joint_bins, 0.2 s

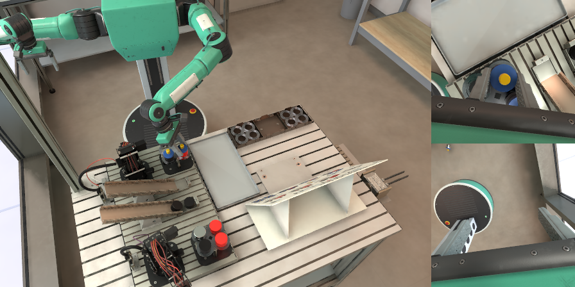R joints 108 98 -74 134 -67 116 -139, 294 -449 1059, -1 -1 -100, 0 -100 1, 110. L joints 100 7 -106 63 -97 92 -63, 742 71 928, 19 38 -91, 88 -47 0, 40. Torso joints 549. Base. Camera 1523 53 1926, -61 12 -78, 21 98 -1

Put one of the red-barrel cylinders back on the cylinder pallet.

128 128 128 128 128 128 128 255 127 128 128 128 128 127 128 66 128 128 128 128
